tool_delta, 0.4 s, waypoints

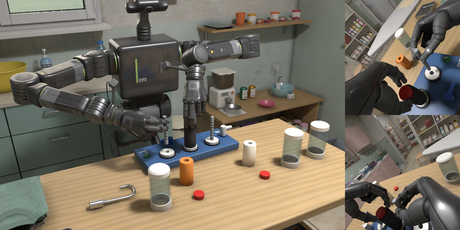R -41 427 950, 87 31 39, 41 0 -91, 5, tips 15 36 124, 24 54 125, 6 57 125, -10 43 56, -22 42 51. L 44 438 991, 0 100 0, 10 0 99, 36, tips 15 -21 124, 23 -72 125, 6 -72 125, -10 -41 66, -22 -39 59. Camera 576, -1 39 92, 100 3 0

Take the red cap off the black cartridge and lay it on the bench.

R500500500500500500495t503526489i497487495m499487493r500500500l500500500 L500500500500500500487t500494500i500508500m500508500r500500500l500500500
